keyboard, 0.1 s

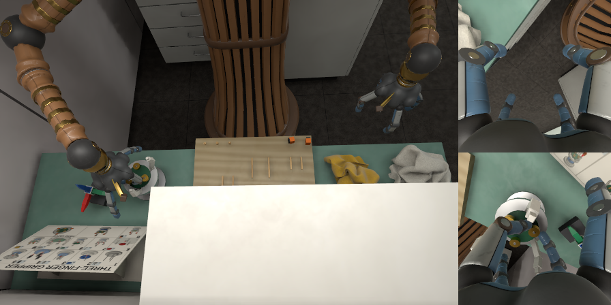R -463 990 262, 0 100 0, -98 0 21, 22, tips 0 -22 179, 124 0 173, 5 20 177, -120 0 175. L 456 1016 514, 0 100 0, -100 0 2, 150, tips 0 85 179, 85 0 179, 0 -84 179, -84 0 179. Base. Camera 1125, -10 94 34, 99 10 0

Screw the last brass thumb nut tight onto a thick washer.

R> q10 z3
